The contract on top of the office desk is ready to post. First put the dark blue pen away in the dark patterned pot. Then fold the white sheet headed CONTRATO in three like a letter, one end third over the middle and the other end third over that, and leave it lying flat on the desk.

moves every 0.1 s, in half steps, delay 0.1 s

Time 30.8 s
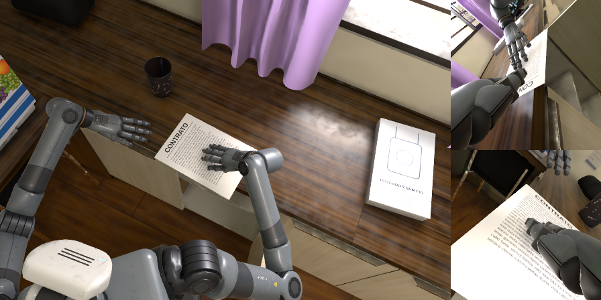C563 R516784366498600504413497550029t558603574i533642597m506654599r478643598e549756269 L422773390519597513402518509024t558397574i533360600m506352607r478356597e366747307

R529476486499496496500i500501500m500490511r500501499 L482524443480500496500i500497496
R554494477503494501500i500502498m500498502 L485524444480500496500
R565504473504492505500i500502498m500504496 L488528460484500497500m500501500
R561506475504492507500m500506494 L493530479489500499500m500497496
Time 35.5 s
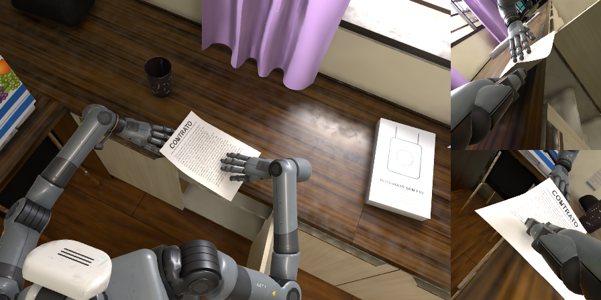C563 R533786361490599509408487538029t558603574i533643596m506654600r478644597e548757265 L447784391525597501403525507025t558397574i533360601m506350606r478356597e381739314

R501514497m500483516 L526492531506500494500e536462517
Rm500482516 L520482510505500490500e497486503
L513484500504500492500
Ri500499500 L506494498502500495500i500501500
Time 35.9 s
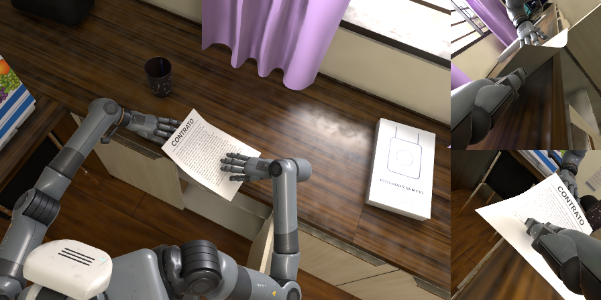C563 R533786361490599509408487538029t558603574i533642597m506654600r478644597e548757265 L452781395531595504405530508025t558397574i533360600m506350606r478356597e384734316

Ri500500499m500482516 Li500497496
Ri500501499 Li500501500
Ri500501500m500481517 Li501496494
hold
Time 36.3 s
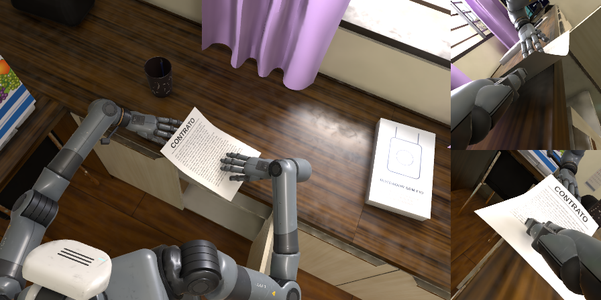C563 R533786361490599509408487538029t558603574i533643596m506654600r478644597e548757265 L452781395532595505405531508024t558397574i533362603m506350606r478356597e383735316

hold
hold
hold
L516488492500500494500i500501500
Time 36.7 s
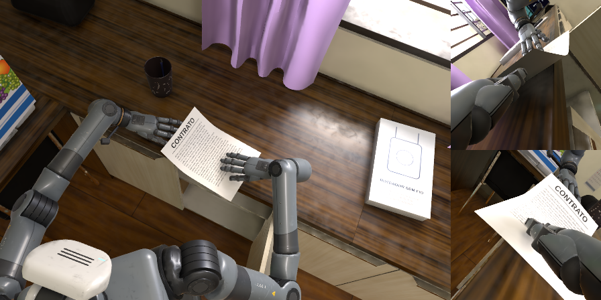C563 R533786361489599509408487538029t558603574i533643597m506654600r478644597e548757265 L452781395532595505405531508025t558397574i533360600m506350606r478356597e383735316

Rm500481518 L533478485499500485500i500497496
Rm500480518 L543480479499502484500
L550492474499502485500
L556502472499500490500
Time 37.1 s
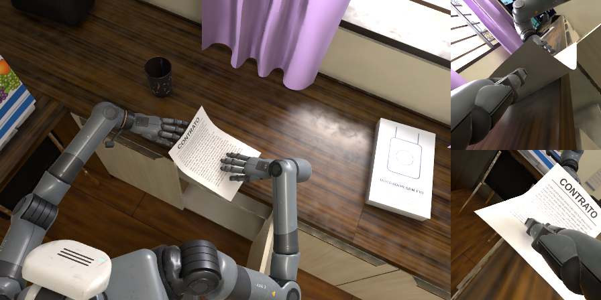C563 R533786361489599509408487538029t558603574i533643597m506654601r478644597e548757265 L460777391541591504409540509025t558397574i533360601m506350606r478356597e382738315

L553508471498500494500i500501500m500501500
L550512472i500497496m500497496e502512495
L547516476m500496495e497502499
L536518481501500502500e502502499
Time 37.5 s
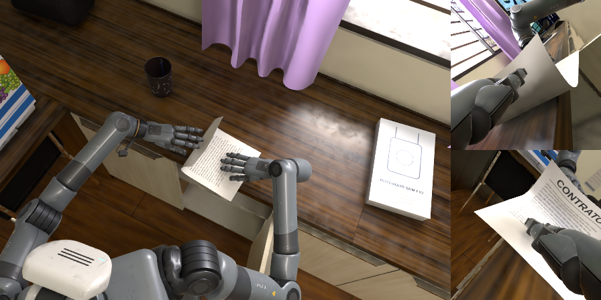C563 R533786361489599510408486538029t558603574i533643597m506653601r478644597e548757265 L471779384544590503410544508024t558397574i533361602m506352608r478356597e384743312

Rm500479518 L527516486e505504496
L516510492501500502500
Li500501500m500501500
Li500497496m500497496
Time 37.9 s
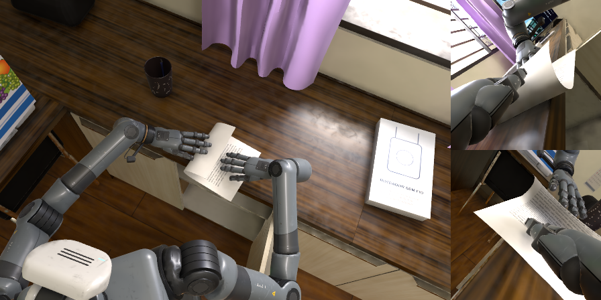C563 R533786361489599510408486538029t558603574i533643597m506653601r478644597e548757265 L476781381543590504410542508025t558397574i533360600m506350606r478356597e384743312

hold
hold
hold
Li500501500
Li500497496
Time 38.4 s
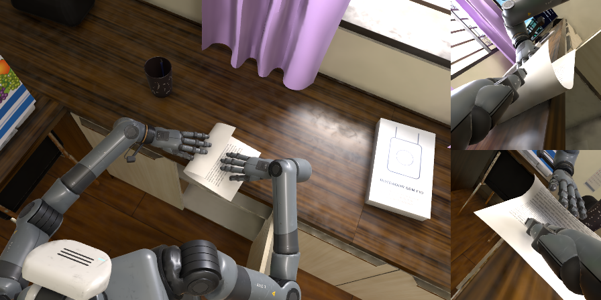C563 R533786361489599510408486538029t558603574i533643597m506653601r478644597e548757265 L476781381543590504410542508025t558397574i533360600m506350606r478356597e384743312

L502506499499500503500i500501500m500501500
L503512497501500508500i501496494m500497496
L503516497501500515500m500496495
L502516499500498517500
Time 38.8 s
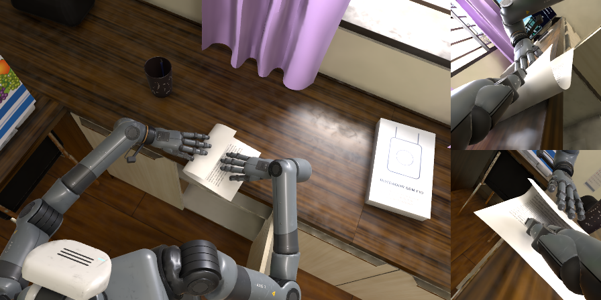C563 R533786361489599510408486538029t558603574i533643597m506653601r478644597e548757265 L476783381539592504408538509024t558397574i533362602m506352607r478356597e384743312

L500514500500498517500
L500514500501500515500m500501500
L500516500502500512500i500501500m500497496
L500516500501500508500i500497496m500501500
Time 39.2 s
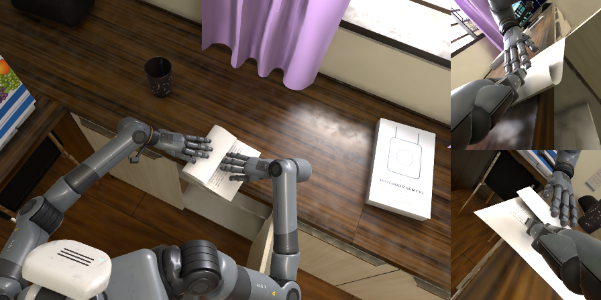C563 R533786361489599510408486538029t558603574i533643597m506653601r478644597e548757265 L475786380528596505404527508024t558397574i533360600m506352607r478356597e385741313

L500512500499500504500m500495494
L501506502
hold
hold
